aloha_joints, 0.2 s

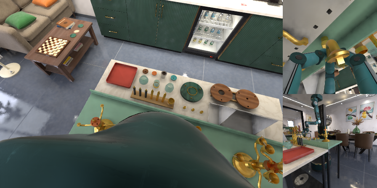R joints 16 -16 104 -17 -93 -22, 325 -105 868, 50 -15 -85, 86 23 46, 10, tips 0 -10 152, 7 4 153, -19 11 154. Torso joints 844. Base. Camera 91 18 1719, 44 13 -89, 28 -96 0
[0.274, -0.287, 1.822, -0.304, -1.625, -0.379, 0.07, 0.000, -0.010, 0.152, 0.007, 0.004, 0.153, -0.019, 0.011, 0.154, 0.844, 0.000, 0.000, 0.000]

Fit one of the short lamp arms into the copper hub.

[0.240, -0.286, 1.821, -0.302, -1.644, -0.329, 0.00, 0.000, -0.007, 0.150, 0.005, 0.003, 0.152, -0.017, 0.009, 0.153, 0.844, 0.000, 0.000, 0.000]
